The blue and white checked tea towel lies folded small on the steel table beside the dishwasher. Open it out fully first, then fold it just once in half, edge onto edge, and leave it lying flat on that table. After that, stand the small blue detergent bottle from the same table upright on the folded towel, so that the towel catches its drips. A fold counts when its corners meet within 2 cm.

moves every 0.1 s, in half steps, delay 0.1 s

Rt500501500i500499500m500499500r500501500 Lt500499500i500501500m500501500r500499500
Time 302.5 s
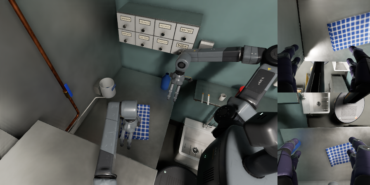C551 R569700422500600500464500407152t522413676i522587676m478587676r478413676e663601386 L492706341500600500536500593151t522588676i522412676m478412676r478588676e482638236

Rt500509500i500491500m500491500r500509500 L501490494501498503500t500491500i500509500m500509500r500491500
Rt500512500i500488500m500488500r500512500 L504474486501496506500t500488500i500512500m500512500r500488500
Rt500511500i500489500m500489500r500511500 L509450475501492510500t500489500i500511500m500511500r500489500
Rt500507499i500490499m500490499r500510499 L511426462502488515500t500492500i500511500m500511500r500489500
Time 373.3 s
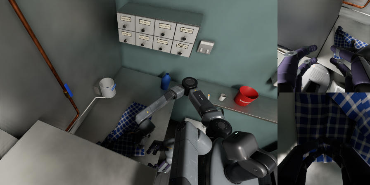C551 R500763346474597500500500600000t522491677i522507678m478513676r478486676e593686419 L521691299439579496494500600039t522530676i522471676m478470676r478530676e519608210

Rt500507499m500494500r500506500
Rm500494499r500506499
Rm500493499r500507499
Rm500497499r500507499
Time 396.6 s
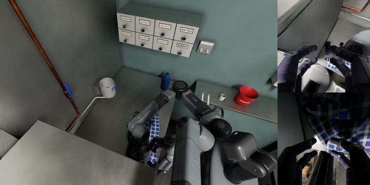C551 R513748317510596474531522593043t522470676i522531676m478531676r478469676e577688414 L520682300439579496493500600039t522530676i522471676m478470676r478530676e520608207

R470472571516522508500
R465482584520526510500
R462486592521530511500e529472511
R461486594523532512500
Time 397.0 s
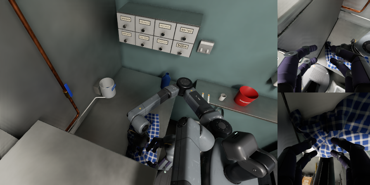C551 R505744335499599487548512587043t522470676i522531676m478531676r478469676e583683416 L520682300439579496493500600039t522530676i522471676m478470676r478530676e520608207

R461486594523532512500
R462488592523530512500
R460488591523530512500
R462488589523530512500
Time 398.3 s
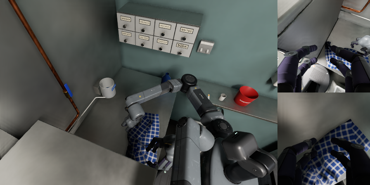C551 R490739371485597519578500563043t522470676i522531676m478531676r478469676e587678418 L520682300439579496493500600039t522530676i522471676m478470676r478530676e520608207

L499522516500504500500e501496514
L500540526501508498500e505492526
L500558535501510498500e504490535
L501574540501512498500e507490546
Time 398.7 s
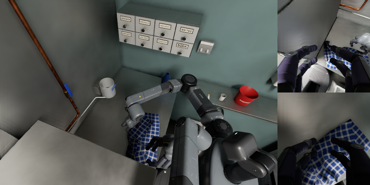C551 R490739371485597519578500563043t522470676i522531676m478531676r478469676e587678418 L520689305439579499497500600039t522530676i522471676m478470676r478530676e521607213

L502586543501516498500e507492554
L503596542502518497500e509492557
L505602538503518495500e512492561
L508606529501520494500e513496562
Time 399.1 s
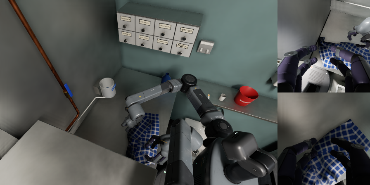C551 R490739371485597519578500563043t522470676i522531676m478531676r478469676e587678418 L520706313440580504507500600039t522530676i522471676m478470676r478530676e522605223

L509608520500520493500e513498562
L510602511499518490500e514500558
L510592504499518490500e512502552
R500500500 L511580497498516492500e512504545
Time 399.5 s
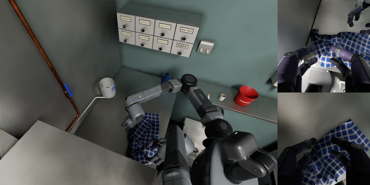C551 R490739371485597519578500563043t522470676i522531676m478531676r478469676e587678418 L522730318445583511521500598039t522530676i522471676m478470676r478530676e526604238

L509566494498512492500e512504538
L507550493500508493500e508504526
L506532494500506496500e505502515
L503514495499504497500e503502507
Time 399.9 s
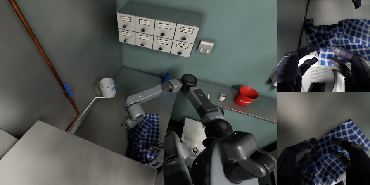C551 R490739371485597519578500563043t522470676i522531676m478531676r478469676e587678418 L524745318451586515530500595039t522530676i522471676m478470676r478530676e528605247

hold
hold
L500500500
hold
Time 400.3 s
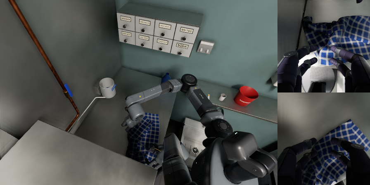C551 R490739371485597519578500563043t522470676i522531676m478531676r478469676e587678418 L524747317452587516531500595039t522530676i522471676m478470676r478530676e529605248

R505500503500504500500 L497500501t500493500i500507500m500508500r500492500
R513502510500510500500 L494500501500498500500t500488500i500512500m500512500r500488500
R522504518499520502500 L492500502501496503500t500488500i500512500m500512500r500487500
R535504526497530501500 L485500505501496506500t500489500i500512500m500512500r500488500
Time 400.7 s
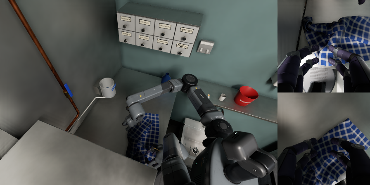C551 R492739373486597520581500558043t522470676i522531676m478531676r478469676e588678418 L523747317452587515530500595023t522521676i522479676m478478676r478522676e528606248

R546506536498538499500e540498508 L481500507501496506500t500495498i500508497m500508497r500492497
R549506539498542499500e542496507 L481500507501494503500t500498500i500502500m500502500r500497500
R549506539498542499500 L480502506501494503500t500496499i500505498m500505498r500494498
R549508539499542497500 L478502505501494506500t500488495i500516493m500516493r500483493
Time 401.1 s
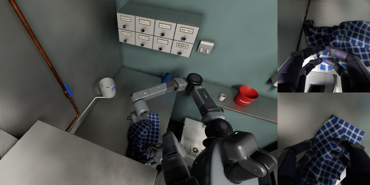C551 R503741382493597521596501528043t522470676i522531676m478531676r478469676e600678420 L518747319449585514526500597006t522513675i522487675m478487675r478512675e529606251

R549508539499542497500 L480500506501494506500t500499500i500501500m500501500r500499500
R549508539498542499500 L481500507501494506500t500495498i500509497m500509497r500491496
R549508539498542499500 L481502507501496506500t500503502i500496503m500497502r500504502
R547510534501542498500 L480504506502496504500t500498500i500503500m500503499r500496499e495508509
